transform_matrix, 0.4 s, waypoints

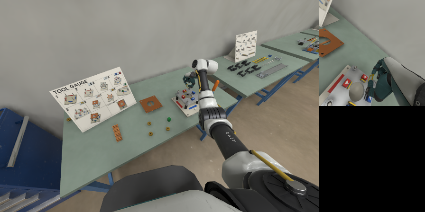R 659 -362 1001, 0 1 -100, 95 33 1, 9, tips 18 29 106, 18 63 108, 6 44 66, -10 41 60, -21 41 54. Base. Head -12 48. Camera 77 -23 1502, 64 -14 -75, -21 -98 0
matrix: -0.327 0.945 0.003 0.659 0.945 0.327 0.009 -0.362 0.008 0.005 -1.000 1.001; gripper: 0.009; thumb: 0.018 0.029 0.106; index: 0.018 0.063 0.108; middle: 0.006 0.044 0.066; ring: -0.010 0.041 0.060; little: -0.021 0.041 0.054
base: 0.000 0.000 0.000
head: -0.210 0.838

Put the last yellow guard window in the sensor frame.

matrix: -0.327 0.945 0.003 0.658 0.945 0.327 0.007 -0.360 0.005 0.005 -1.000 1.002; gripper: 0.005; thumb: 0.017 0.031 0.105; index: 0.019 0.059 0.106; middle: 0.006 0.044 0.067; ring: -0.010 0.041 0.059; little: -0.021 0.041 0.053
base: 0.009 -0.007 -0.049
